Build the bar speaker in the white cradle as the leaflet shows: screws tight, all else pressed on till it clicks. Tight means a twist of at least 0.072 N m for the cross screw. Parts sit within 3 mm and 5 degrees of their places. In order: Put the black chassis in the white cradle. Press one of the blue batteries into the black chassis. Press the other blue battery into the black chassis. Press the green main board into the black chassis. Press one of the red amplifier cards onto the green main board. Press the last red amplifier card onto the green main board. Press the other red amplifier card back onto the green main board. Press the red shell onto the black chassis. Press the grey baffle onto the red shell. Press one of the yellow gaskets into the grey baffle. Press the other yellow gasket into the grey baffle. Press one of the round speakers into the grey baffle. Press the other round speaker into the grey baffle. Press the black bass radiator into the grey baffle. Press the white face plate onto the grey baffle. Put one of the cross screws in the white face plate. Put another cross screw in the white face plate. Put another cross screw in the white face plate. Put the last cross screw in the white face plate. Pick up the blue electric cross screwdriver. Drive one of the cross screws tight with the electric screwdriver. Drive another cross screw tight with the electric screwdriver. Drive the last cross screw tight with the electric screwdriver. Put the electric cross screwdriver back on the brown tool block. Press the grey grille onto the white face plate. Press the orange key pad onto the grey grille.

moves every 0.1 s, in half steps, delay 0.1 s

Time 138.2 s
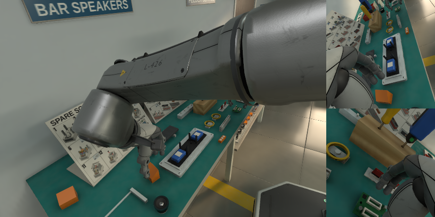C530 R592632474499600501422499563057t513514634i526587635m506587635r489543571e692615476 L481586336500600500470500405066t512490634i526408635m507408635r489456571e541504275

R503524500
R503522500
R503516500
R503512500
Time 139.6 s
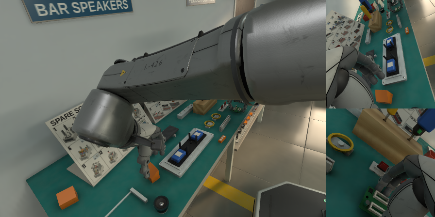C530 R592637474499600501422498563044t514520634i525580635m506580635r489543571e695615474 L481586336500600500470500405066t512490634i526408635m507408635r489456571e541504275

Rt500499500i500495500m501495500
Rt500502500i500499500m500499500
Rt501509499i500499500m499498499r500500498
Rt501515498i499497499m499497498r500500497
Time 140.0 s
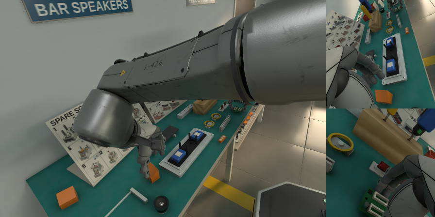C530 R592637474499600501422498563041t514520634i526578636m507578636r489543571e695615474 L481586336500600500470500405066t512490634i526408635m507408635r489456571e541504275

Rt501514498i499495499m500495498r500500497
Rt501513497i499492498m500492498r500500497
Rt500510498i500493499r500500497
Rt500508499m500496500r500500497
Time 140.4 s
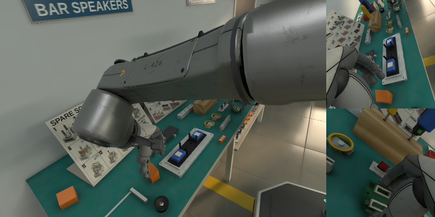C530 R593637474499600501422498563027t515530633i525573634m506573634r489543567e695615474 L481586336500600500470500405066t512490634i526408635m507408635r489456571e541504275

Rt500508499i500496500r500501497
Rt500506499i500497500r500500498
Rt500502499i500499499m500499499r500500501
Rt500500499i500501499m500501499
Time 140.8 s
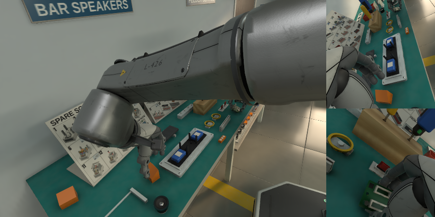C530 R592637474499600501422498563027t515530634i525572635m507572635r489544564e695615474 L481586336500600500470500405066t512490634i526408635m507408635r489456571e541504275

Rt500499500i500501500
Ri500501500m500501500
hold
Ri500501500m500501500
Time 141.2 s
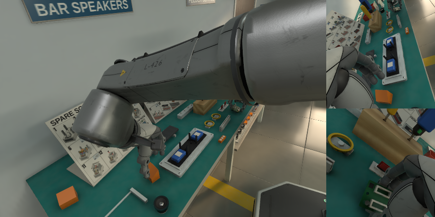C530 R592637474499600501422498563030t515528633i526574634m507574634r489544565e695615474 L481586336500600500470500405066t512490634i526408635m507408635r489456571e541504275

Rt500499499i500502500m500502500
hold
Rt500499500
Rt500498500i500502500m500502500r500500502
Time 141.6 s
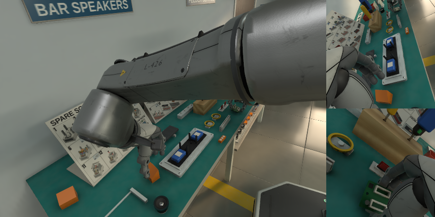C530 R592637474499600501422498563032t515527633i526576634m507575634r489544565e695615474 L481586336500600500470500405066t512490634i526408635m507408635r489456571e541504275

Rt499496501i500504501m500504501r500500503
Rt499496501r500500503
Rr500500502
Rt500498500i500501500m500501500
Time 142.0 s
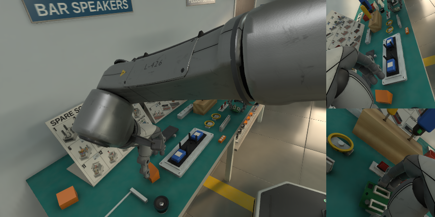C530 R592637474499600501422498563040t514523634i526579635m507579635r489544569e695615474 L481586336500600500470500405066t512490634i526408635m507408635r489456571e541504275

Rt500497500i500502500m500503500r500500502
Ri500502500
Ri500502500
Rt500498500m500501500r500500501
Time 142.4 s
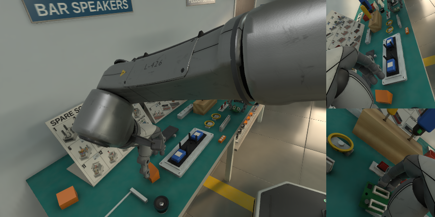C530 R592637474499600501422498563045t514520634i526581635m507582635r489544571e695615474 L481586336500600500470500405066t512490634i526408635m507408635r489456571e541504275

Rt500497500i500503500m500502500
Ri500502500
hold
Rt500498500i500501500m500502500
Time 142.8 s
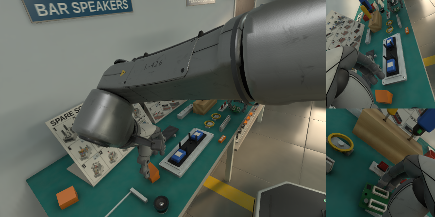C530 R592637474499600501422498563050t513518634i526584635m507584635r489544571e695615474 L481586336500600500470500405066t512490634i526408635m507408635r489456571e541504275

Rt500498500i500502500m500502500
hold
hold
Rt500499500i500502500m500501500
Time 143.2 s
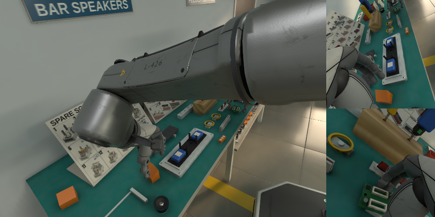C530 R592637474499600501422498563053t513516634i526585635m507586635r489544571e695615474 L481586336500600500470500405066t512490634i526408635m507408635r489456571e541504275

Rt499497500i500503500m500503500
hold
hold
hold
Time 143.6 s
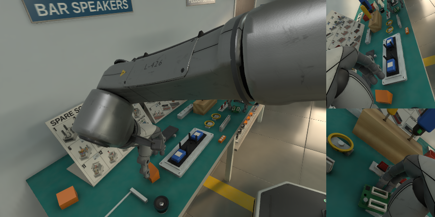C530 R592637474499600501422498563059t513514634i526588635m507588635r489544571e695615474 L481586336500600500470500405066t512490634i526408635m507408635r489456571e541504275

hold
R500498500502498501500
hold
R502498501500496500500e499494513
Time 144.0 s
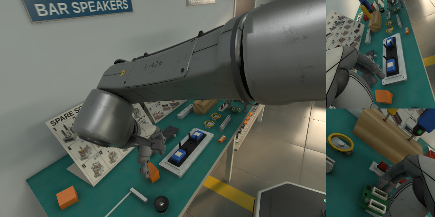C530 R592637474498600502422498562059t512513634i526588635m507589635r489544571e695615474 L481586336500600500470500405066t512490634i526408635m507408635r489456571e541504275

R502498501500494500500t500501500i500499500m500499500
R500498500
R500498500500496503500
R499498502500494503500
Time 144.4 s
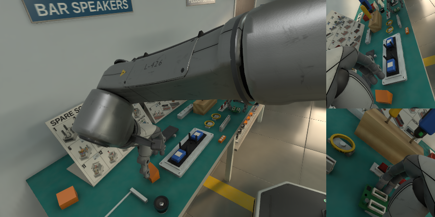C530 R592636474498600502420498560058t513514634i526588635m507588635r489544571e695614476 L481586336500600500470500405066t512490634i526408635m507408635r489456571e541504275

R500498503500494500500
R502500501500496500500
R500498500502496501500t500501500i500499500m500499500
R500498500502494501500
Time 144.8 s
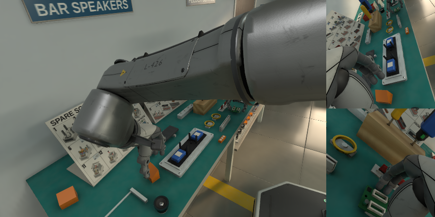C530 R591636474498600502418497557057t513514634i526588635m507588635r489544571e696613478 L481586336500600500470500405066t512490634i526408635m507408635r489456571e541504275

R499498502
R500498503499496502500
R500498503499496502500
hold
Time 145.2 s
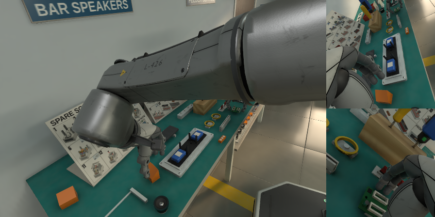C530 R591636474497600502416496554056t513515634i526587635m507587635r489544571e696612479 L481586336500600500470500405066t512490634i526408635m507408635r489456571e541504275

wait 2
Rt500503500i500497500m500497500
R503500500t500504500i500498500m500499500r500500499
Rt500501500i500499500r500499500
Rt500503500i500497500m500497500r500500501
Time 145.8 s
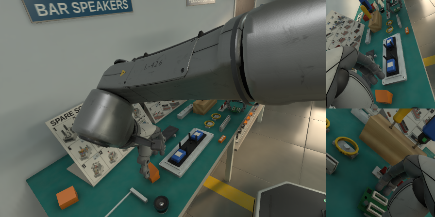C530 R591636474497600502416496553052t513518634i526585635m507586635r489543571e696612479 L481586336500600500470500405066t512490634i526408635m507408635r489456571e541504275

Rt501506500i500493500m500493500r500500501
Rt501509500i500490500m500490500
Rt501504500i500495500m500496500
Rt499500500i500499500m500501500
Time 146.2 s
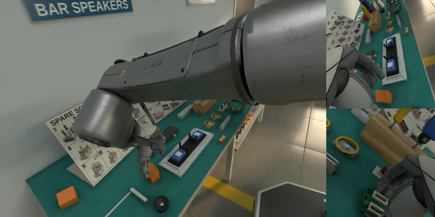C530 R591636474497600502416496553041t514521634i526578636m507579635r489543572e696612479 L481586336500600500470500405066t512490634i526408635m507408635r489456571e541504275

Rt500505499i499499499m500499499r500500498
Rt500506499r500500497
Rt500506499i500497499m500497499r500500497
Ri500496500m500497500r500500497
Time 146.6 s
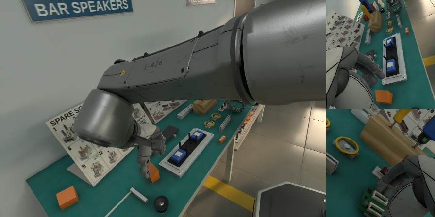C530 R591636474497600502416496553041t514522634i525579635m507579635r489543569e696612479 L481586336500600500470500405066t512490634i526408635m507408635r489456571e541504275

Rt500505499r500500497
Rr500500497
Rt500506499r500501497
hold
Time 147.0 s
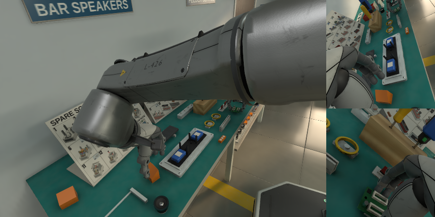C530 R591636474497600502416496553041t514522634i526578636m507579635r489544565e696612479 L481586336500600500470500405066t512490634i526408635m507408635r489456571e541504275

hold
R503496500
R503492500
R500488500
R500484500
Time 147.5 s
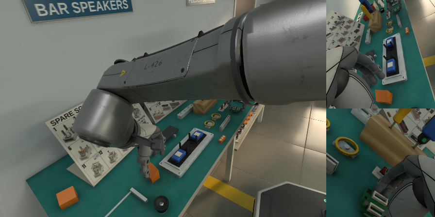C530 R591635474497600502416496553041t514522634i526578636m507579635r489544564e696612479 L481586336500600500470500405066t512490634i526408635m507408635r489456571e541504275

R503482500
R503484500
R502484501
R502484501
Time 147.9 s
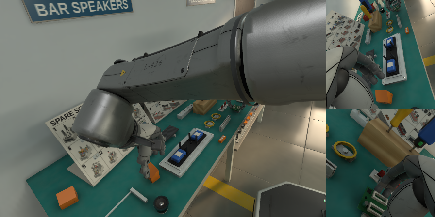C530 R591632474497600502416496553041t514522634i526578636m507579635r489544564e695612480 L481586336500600500470500405066t512490634i526408635m507408635r489456571e541504275

R503486500
R502488501
hold
hold
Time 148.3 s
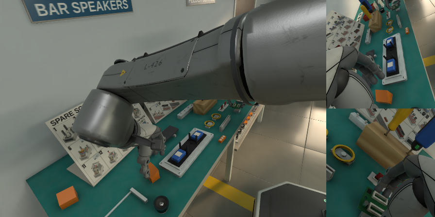C530 R591629474497600502416496553041t514522634i526578636m507579635r489544564e693612481 L481586336500600500470500405066t512490634i526408635m507408635r489456571e541504275

hold
R500492497
R498484493
R495476490
R492470488
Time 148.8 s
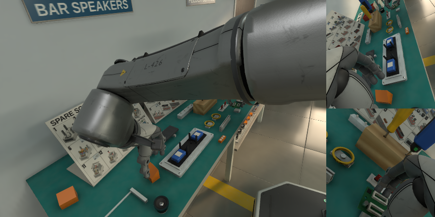C530 R590627473497600502416496554041t514522634i526578636m507579635r489544564e691612481 L481586336500600500470500405066t512490634i526408635m507408635r489456571e541504275

R486464482e455500509
R480460477
R470466468
R459476459
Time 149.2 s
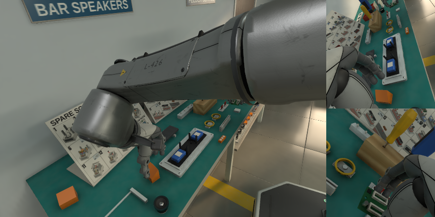C530 R586620469497600502416496554041t514522634i526578636m507579635r489544564e680613481 L481586336500600500470500405066t512490634i526408635m507408635r489456571e541504275

R452486455500502500500
R449494452500504500500
R449496452
R449496452500502500500
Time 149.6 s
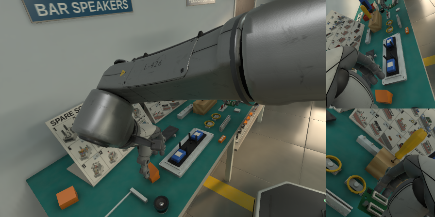C530 R575617459497600502417496555041t514522634i526578636m507579635r489544564e663616474 L481586336500600500470500405066t512490634i526408635m507408635r489456571e541504275

R449498455e432500472
R449498452499502502500e436496473
R449498452499504502500e437496469
R449498452e440494466
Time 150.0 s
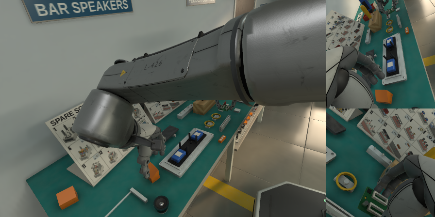C530 R563617448497600502418496557041t514522634i526578636m507579635r489544564e649615467 L481586336500600500470500405066t512490634i526408635m507408635r489456571e541504275

R449496452500502503500e441492464
R447496454500502503500e442490465
R449496455499504502500e444486464
R450498454
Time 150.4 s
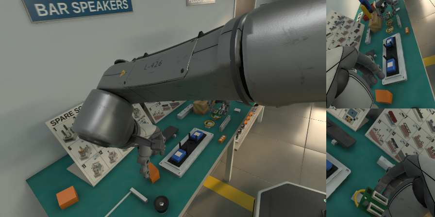C530 R551617438497600503419496558041t514522634i526578636m507579635r489544564e637613459 L481586335500600500470500405066t512490634i526408635m507408635r489456571e541504275

R449498452500502500500
R447498451502502501500
R447498451500504503500
R450498454e451476468
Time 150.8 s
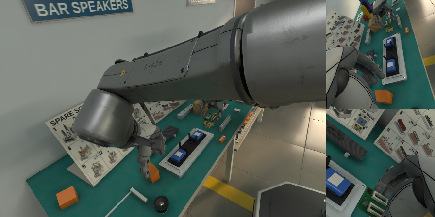C530 R540617427497600503420496560041t514522634i526578636m507579635r489544564e626610450 L481586336500600500470500405066t512490634i526408635m507408635r489456571e541504275

R450496454499502502500e444466488
R450496454499502502500e438454501
R447496454e436448503
R449496452499502502500e436444500
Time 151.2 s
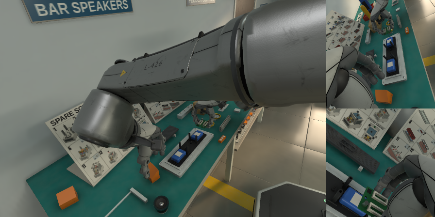C530 R528617417497600503422496562041t514522634i526578636m507579635r489544564e613601448 L481586336500600500470500405066t512490634i526408635m507408635r489456571e541504275

R450496454499504502500e439442497
R453496456e440440493
R456496459499502502500e448444489
R462500467e458450484
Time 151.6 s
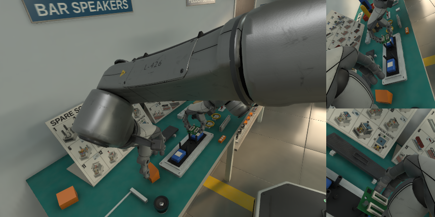C530 R517617406497600503423496564041t514522634i526578636m507579635r489544564e601588446 L481586335500600500470500405066t512490634i526408635m507408635r489456571e542504275

R474510478e471462493
R488520487e482474503
R497522497499500502500e489486506
R502516501e495492506
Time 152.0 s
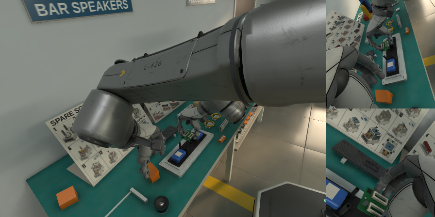C530 R512620402497600503423496564041t514522634i526578636m507579635r489544564e596583446 L481586335500600500470500405066t512490634i526408635m507408635r489456571e541504275

Re497494503
hold
hold
hold
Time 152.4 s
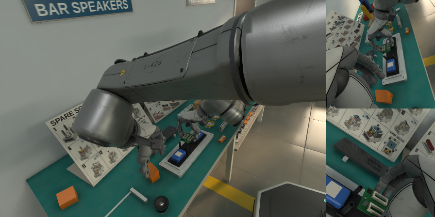C530 R512622402497600503423496564041t514522634i526578636m507579635r489544564e596582447 L481586335500600500470500405066t512490634i526408635m507408635r489456571e541504275

R503504500e496496502
R504510501e495492503
R503516503500502500500e495492503
R502520501e494492500
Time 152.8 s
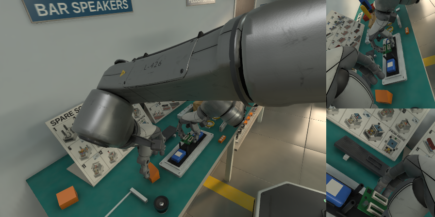C530 R512624402497600503424496565041t514522634i526578636m507579635r489544564e595581448 L481586336500600500470500405066t512490634i526408635m507408635r489456571e542504275

R501522498t500505500m500497499r500501499e494492500
R503522500e496492499
R503518500e496492499
R504512501e494492500
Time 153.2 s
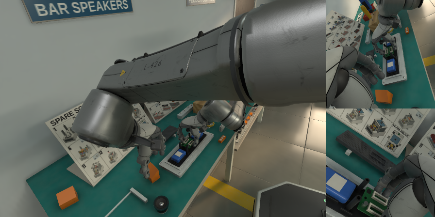C530 R511629402497600503424496565041t514521634i526578636m507578635r489545563e595580448 L481586336500600500470500405066t512490634i526408635m507408635r489456571e541504275

R503506503e496494499
R502500501e495496496
hold
hold
hold
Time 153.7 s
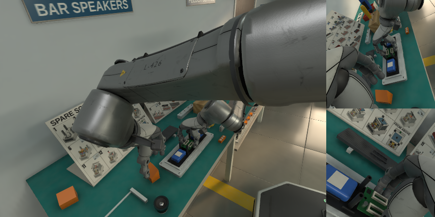C530 R511631402497600503424496565041t514521634i526578636m507578635r489545563e594579449 L481586336501600500470500405066t512490634i526408635m507408635r489456571e541504275

Rt500506499i500498499
hold
R503496503
hold
hold
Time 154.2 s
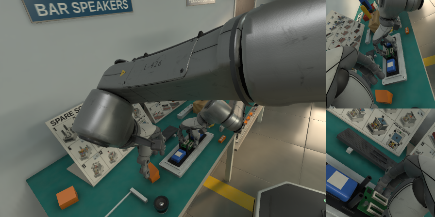C530 R512630402497600503424496565041t514522634i526578635m507579635r489545563e594579449 L481586336500600500470500405066t512490634i526408635m507408635r489456571e541504275

hold
R503500500
R503502500501500498500e491488498
R503504500e487482502
Re490482502
